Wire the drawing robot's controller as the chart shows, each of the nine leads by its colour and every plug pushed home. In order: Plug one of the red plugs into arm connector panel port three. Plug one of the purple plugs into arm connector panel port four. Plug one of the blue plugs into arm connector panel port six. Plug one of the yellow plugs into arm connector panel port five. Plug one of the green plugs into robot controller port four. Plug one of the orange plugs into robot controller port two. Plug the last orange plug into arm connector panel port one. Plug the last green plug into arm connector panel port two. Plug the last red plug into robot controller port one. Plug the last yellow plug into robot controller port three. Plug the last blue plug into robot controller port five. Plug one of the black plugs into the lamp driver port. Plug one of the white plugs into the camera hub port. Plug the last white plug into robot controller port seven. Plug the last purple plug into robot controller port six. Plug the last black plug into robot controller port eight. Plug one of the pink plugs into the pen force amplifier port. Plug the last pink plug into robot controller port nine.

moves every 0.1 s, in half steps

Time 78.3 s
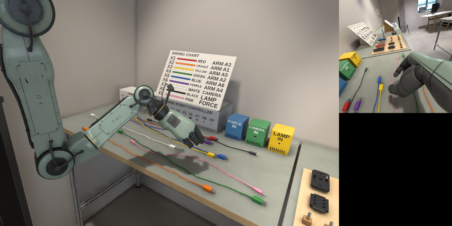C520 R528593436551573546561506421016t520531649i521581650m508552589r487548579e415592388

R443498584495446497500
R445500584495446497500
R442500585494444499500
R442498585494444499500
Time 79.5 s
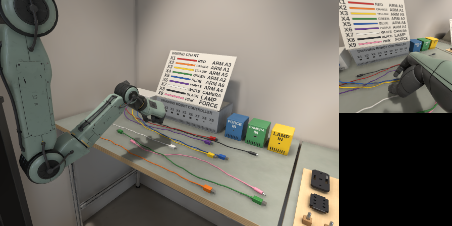C520 R480596484484582554595497532016t520531649i521581650m508552589r487548579e410591383

R401518520494446499500
R405520520494446499500
R412524519493448501500
R428532516495456502500
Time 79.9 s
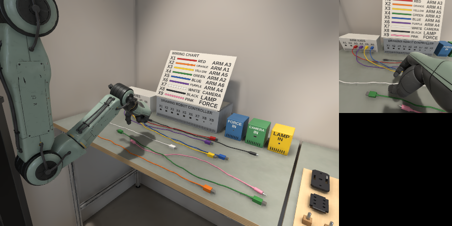C520 R458601488467586539574498567016t520531649i521581650m508552589r487548579e409591382

R447538512496464500500
R468538506497476501500
R485534504499488502500
R496520500500494500500
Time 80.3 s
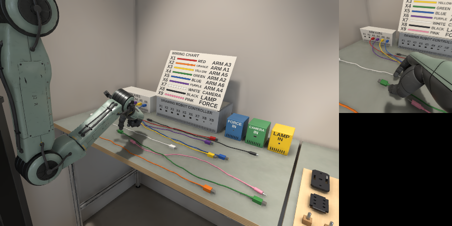C520 R450609489460587530561500580016t520531649i521581650m508552589r487548579e409591381

hold
hold
R500500500
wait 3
R490504506500502500500t500502500i500499500
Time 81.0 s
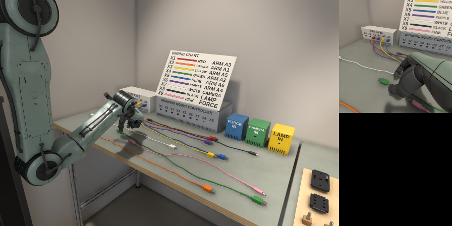C520 R450610489460587530560500580016t520531649i521581650m508552589r487548579e409591381

R480508514500506500500
R472512520500508500500
R470516521500508500500
R477522515500506500500
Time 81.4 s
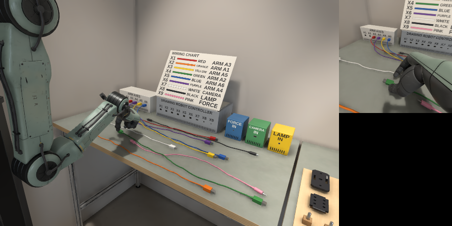C520 R445612493461587531564500577014t520533649i521580650m508552589r487548579e409591379

R489524508
R499522502
R500518500
R500510500
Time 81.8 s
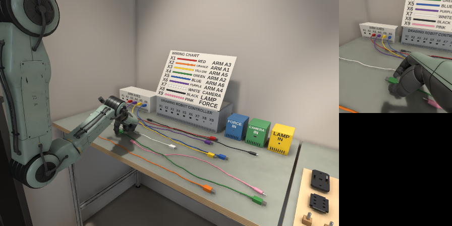C520 R443617494462587532565500576014t520533649i521580650m508552589r487548579e408591377

hold
hold
Rt498499499
R500504500t498502500i500498500
R500502500t498505500i500495500
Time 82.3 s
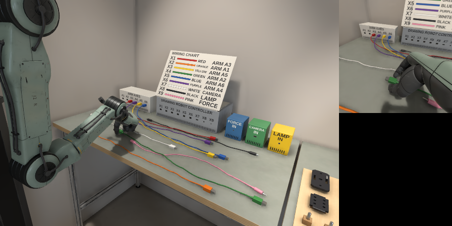C520 R443617494462587532565500576013t521533649i521579650m508552589r487548579e408591377

Ri500495500
Rt499506500i501494500
Rt499506499i501494500
Rt499506499i501494500
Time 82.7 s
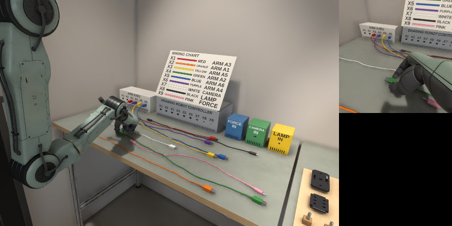C520 R443617494462587532565500576005t521538649i521572651m508552589r487548579e408591377

Rt499502499i500498499
Rt499508498i501493498m500500499r500500499
Rt500515495i502487495m500500496r500500497
Rt501519494i503483494r500500496
Rm500500496
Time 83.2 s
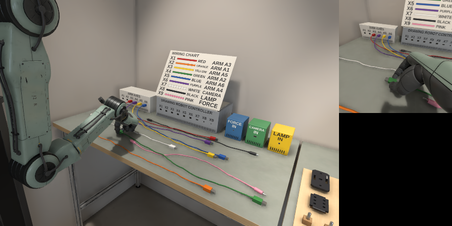C520 R443617494462587532565500576002t521540648i522570650m508552586r487548576e408591377

Rm500500496r500500497
Rt500518494i502483494m500500496r500500497
Rm500500496r500500497
Rm500500496r500501497
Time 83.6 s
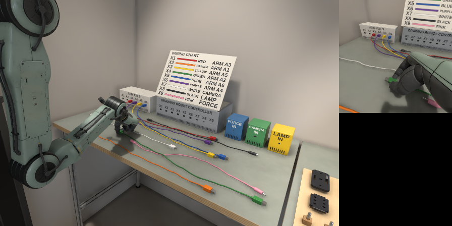C520 R443617494462587532565500576002t521540648i521570650m508553581r487548573e408591377

R500500500
R500486500500504500500m500500497r500501497
R500468500500506500500t501515496i503485495m500501497r500501497
R504448502500514500500t501509498i501491497
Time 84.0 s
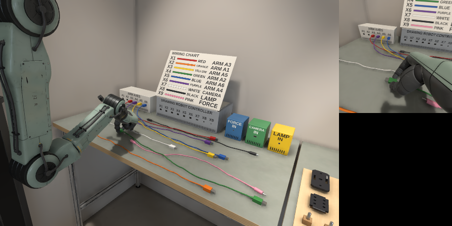C520 R443614494463587533567500575002t520540648i521571650m508553577r487550569e408591377

R512438504500526500500t501508498r500502498
R526442511500538500500t502510497i502490497
R543454517500546500500t502513496i502488496
R564472525500552500500t502514495i502486495
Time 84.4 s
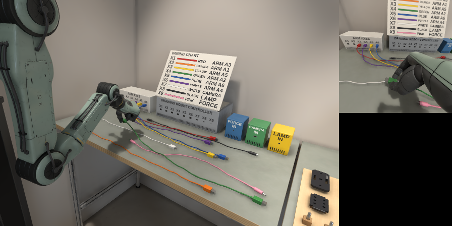C520 R450601496473587542584501554003t520540649i522571650m508554576r487552567e411591381

R578488532498554499500t502516495i502484494
R585496535498554499500t502517495i503483494
R589500537498556499500
R589502537499558497500
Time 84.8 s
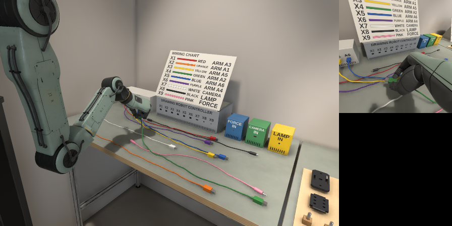C520 R469600504492587549599501515003t520540648i522571650m508554576r487552567e417591396

R588500539499556497500
R590500540498556499500
R589502542498556499500
R582506542496554498500
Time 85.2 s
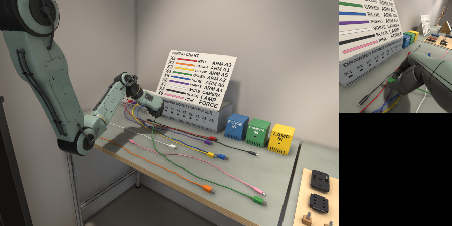C520 R489600512513587548596501472003t520540648i522571650m508554576r487552567e424587416

R577508542496550498500
R567514544499542497500
R556520545499532497500
R544522542498522499500
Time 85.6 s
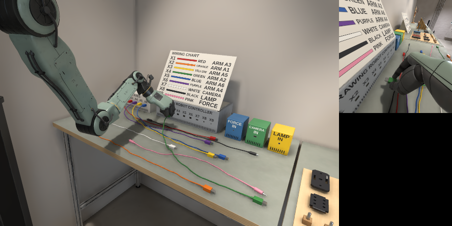C520 R505603522528587540582500443003t520540648i522571650m508554576r487552567e432578436

R532522536500514500500t503517495
R517516524
R506506510500502500500
Rt503515495i502486495
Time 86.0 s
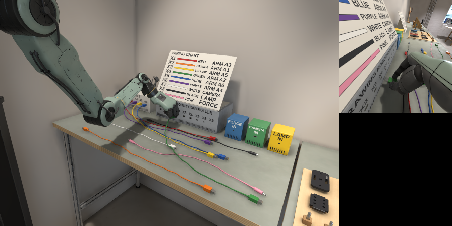C520 R510606527531587538578499438003t520540649i522571650m508554576r487552567e435573443

Rt502509497i501491497
Rt502507498i500493498
hold
hold
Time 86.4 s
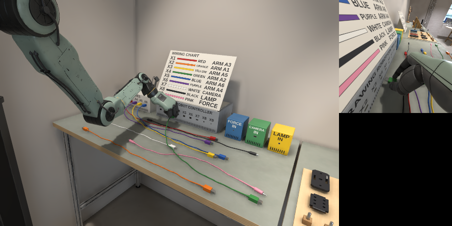C520 R510606527531587538578499438003t521540648i521571650m508554576r487552567e435573443

R503500504499500502500
R507500508497500501500
R509500509497498501500
R509500509497498501500
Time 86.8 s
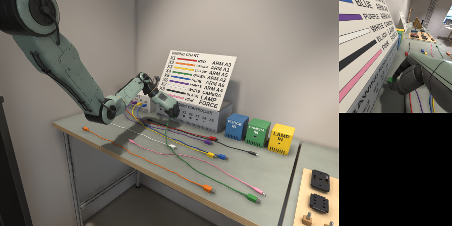C520 R511606529530588537579499438003t521540648i521571650m508554576r487552567e436572444

R507498508t501507499r500500501
R505498507i501493498m500500501
R504500504
R503500504t501507498
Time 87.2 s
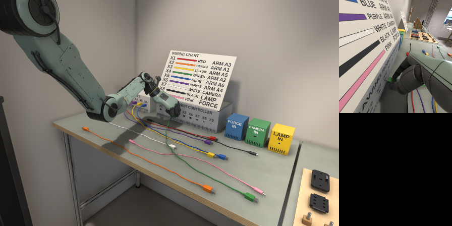C520 R512606530530588536579499438004t521540649i521571650m508554576r487552568e437570446

R502500505500502500500
R504500506t502508497i501491497
R504500506500502500500t502510497i501490497
R503500504t503511497i502489496m500500499
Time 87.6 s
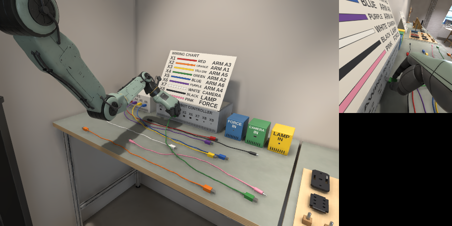C520 R512606531530588536578499437003t520540648i521571650m508554576r487552568e437569447

Rt503513497i502488496
Rt503515496i502486495
hold
Rr500500499
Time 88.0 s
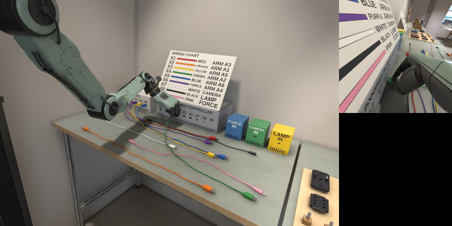C520 R512606531530588536578499437003t520540649i521571650m509554576r487552568e437569447

R500500500500498500500
R499500497
R498500495500498500500t503513496i502488496
R495500493t502508498i501492498
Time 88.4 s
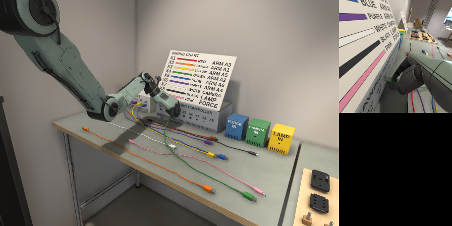C520 R512606530530589536579499438003t521540649i521571650m509554576r487552567e437570446

R496500494t502506498i501494498
Rm500500501r500500501
hold
hold
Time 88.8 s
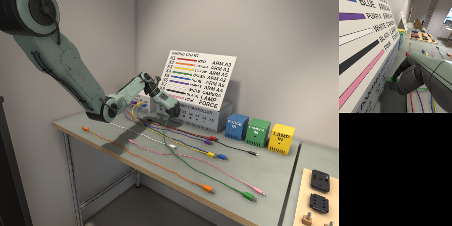C520 R512606529530589536579499438004t521539648i521571650m509554576r487552568e437571446

hold
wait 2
R502500501502490501500
R506500501502482501500
R506502501t501508498i501492498
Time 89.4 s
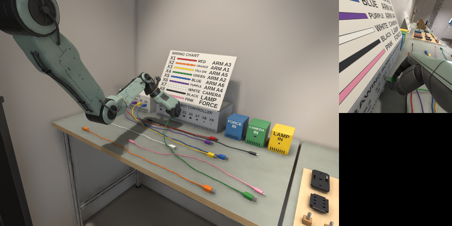C520 R512606530527588538583499444004t521539648i521571650m509554576r487552568e437572443

R504500504t501507499i501493499
R503500508i501493498
R502500505500502500500
R502500505t502509497i501492497
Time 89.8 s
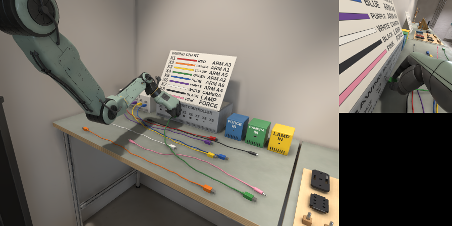C520 R513606530526588538583499444004t521539649i521571650m509554577r487552568e437572444

Rt502510497i501490497
Rt503512497i502489497m500500499
Rt503513496i502487496
Rt503515496i503485495
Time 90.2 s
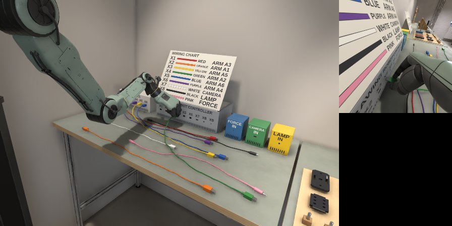C520 R513606530527589538583499444003t521540649i521571650m509554576r487552568e437571444

R502500501501498498500
R499500497r500500499
R497500496500498500500i502485495
R496500496t502512497i501487496
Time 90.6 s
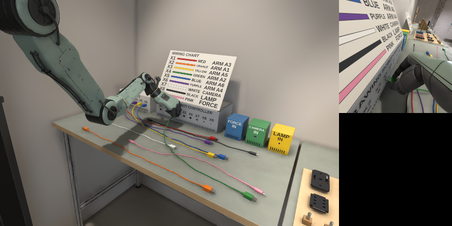C520 R512606530527588539584499445003t521540649i522571650m509554576r487552567e437572443

Rt501507498i500491497
R499500497t501506498i501493498
Rm500500501r500500501
hold
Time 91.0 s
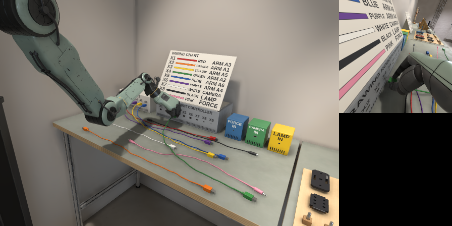C520 R512607529526588539584499445004t521539649i521571650m509554576r487552567e437573442

hold
hold
hold
R496496503499498493500
R495492506499496488500
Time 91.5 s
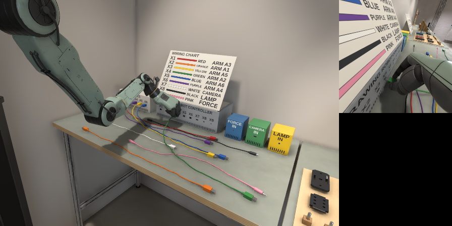C520 R512606530529588539584496446004t521539649i522571650m509554576r487552568e436573442

R499494506
R504498504
R504500504500502500500
R502500505500504500500
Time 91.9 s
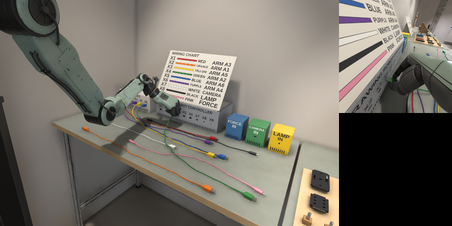C520 R512605531531587538584494446004t520540649i521571650m509554576r487552568e436573443

Rt503508498i501492497
Rt503510498i501490497
Rt504511497i502488496
Rt504513497i502487496m500500499
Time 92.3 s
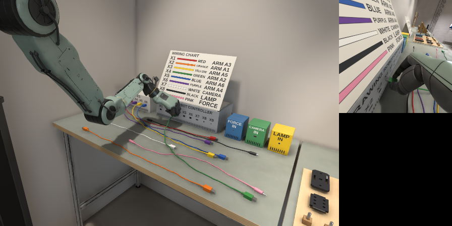C520 R512605531531587538583494445003t520540648i521571650m509554576r487552568e436572444

Rt504514496i503484495
R500500500500498500500
R498500495500496500500r500500499
R494502490
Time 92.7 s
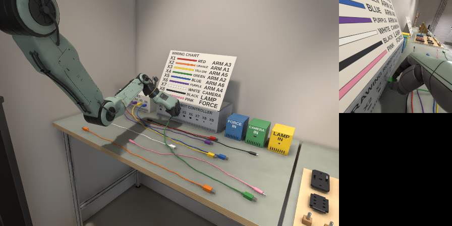C520 R512605530530587538584494447003t522540649i522571650m509554576r487552567e436573443

R489500486t502510497i501490496
R484500479t501506499i500494498
R480500472r500500501
R478500467m500500501
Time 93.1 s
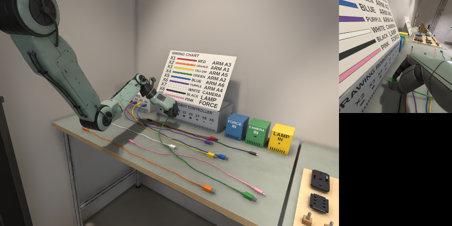C520 R508605525530587539584494447004t522539649i521571650m509554576r487552567e433576438

R477500464t501507498
R484500479t501508498i501492498
Rt501509497i501491497
Rt500507498i501492498m500500499
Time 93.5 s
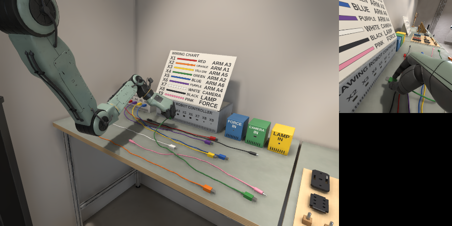C520 R505605521530587539584494447003t522540649i521571650m509554576r487552568e431579434

Ri501493498
R501500498m499500500
hold
R499498497m500500501
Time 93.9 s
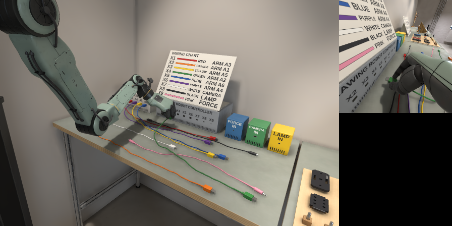C520 R505605521530587539584494447004t521540649i521571650m508554576r487552568e431579434

R492494489
R479490479500496500500
R461486470500490500500
R443486465502486501500
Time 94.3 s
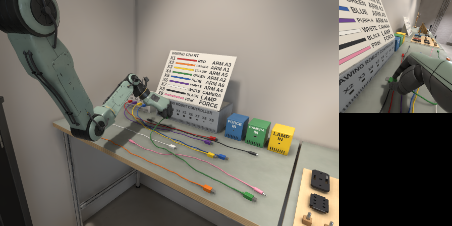C520 R499603516528587540587495451004t521540649i521571650m508554576r487552568e428582429

R426490470503480504500i501492497
R409496477501474503500t501509498i502490497
R396506489501470503500t501511497i502489497
R392514498502470505500t501512496i502488496m500500499
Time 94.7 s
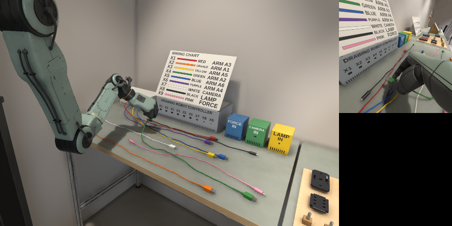C520 R477603512518587546595497469003t521540649i522571650m508554577r487552568e421588415

R394520502502470505500t501514496i502486495
R403526501503472504500t501515496i502485495r500500499
R421534501503478504500
R443540503501484503500t502515495
